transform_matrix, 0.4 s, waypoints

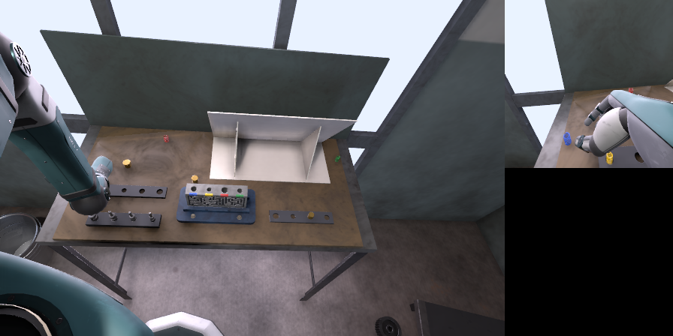R 472 361 924, 7 70 -71, 99 -10 0, 13, tips 15 27 124, 15 66 126, 6 44 74. Base. Camera 123 -174 1638, 59 8 -80, 25 -96 9
matrix: 0.072 0.995 0.071 0.472 0.705 -0.101 0.702 0.361 0.706 -0.001 -0.708 0.924; gripper: 0.013; thumb: 0.015 0.027 0.124; index: 0.015 0.066 0.126; middle: 0.006 0.044 0.074
base: 0.000 0.000 0.000

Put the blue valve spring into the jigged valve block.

matrix: 0.060 0.996 0.063 0.473 0.707 -0.087 0.702 0.370 0.704 0.002 -0.710 0.915; gripper: 0.014; index: 0.015 0.067 0.126; middle: 0.006 0.043 0.074
